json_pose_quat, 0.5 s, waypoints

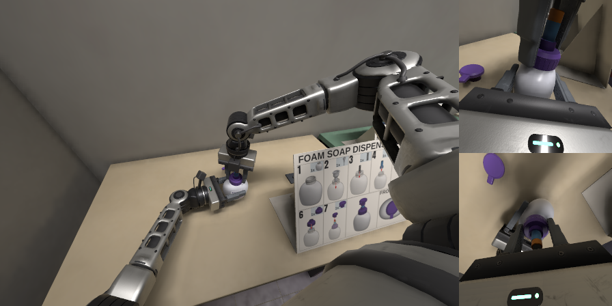R 424 -203 105, 2 0 -100, -67 -74 -1, 47. L 423 -211 56, -3 -99 -10, -100 3 -1, 66. Base. Head -25 41. Camera 116 -35 523, 68 -32 -66, -42 -91 0
{"right": {"position": [0.424, -0.203, 0.105], "rotation": [0.002, -0.933, 0.359, -0.007], "gripper": 0.047}, "left": {"position": [0.423, -0.211, 0.056], "rotation": [0.480, 0.512, -0.534, 0.471], "gripper": 0.066}, "base": [0.000, 0.000, 0.000], "head": [-0.433, 0.718]}

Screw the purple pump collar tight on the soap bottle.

{"right": {"position": [0.422, -0.203, 0.105], "rotation": [0.002, -0.814, 0.581, -0.002], "gripper": 0.036}, "left": {"position": [0.425, -0.210, 0.056], "rotation": [0.479, 0.517, -0.530, 0.472], "gripper": 0.057}}
